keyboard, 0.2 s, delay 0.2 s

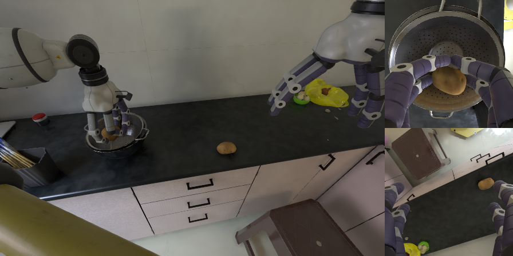R 370 271 398, 0 100 0, -97 0 25, 202, tips 29 -117 235, 29 116 235, -29 116 235, -29 -116 235. L -339 481 530, 0 100 -1, -7 -1 -100, 0, tips 29 15 228, 29 -9 225, -29 -52 234, -29 53 234. Camera 1452, 0 66 75, 100 0 0

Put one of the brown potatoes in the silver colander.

L> f13
